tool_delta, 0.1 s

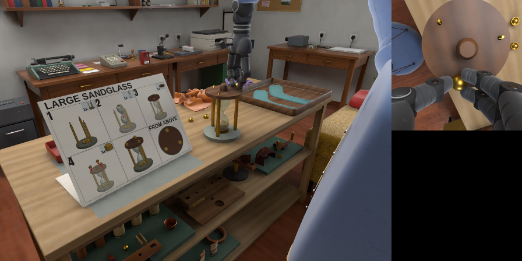R 161 272 973, 0 100 0, -30 0 95, 11, tips 0 -17 176, 15 16 178, -15 17 178. Base. Camera 493, 0 44 90, 100 1 0

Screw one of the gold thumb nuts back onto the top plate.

R500500503500500500489t500513495i500492496m500490496 B500500500
